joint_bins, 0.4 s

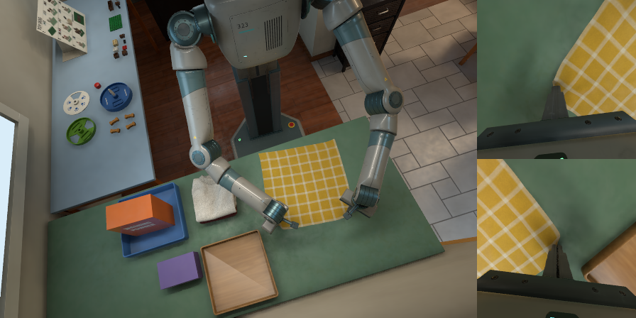R joints 46 13 -61 61 45 -81 0, 660 -121 13, 1 0 -100, 63 -78 1, 2. L joints 52 20 -70 55 57 -73 -18, 689 210 13, 1 0 -100, -78 -63 -1, 0. Torso joints 896. Base. Camera 843 -139 1244, -40 -6 -91, 23 96 -16

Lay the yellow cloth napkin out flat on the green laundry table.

129 129 128 131 129 125 129 3 129 128 128 129 128 126 129 5 128 128 128 128
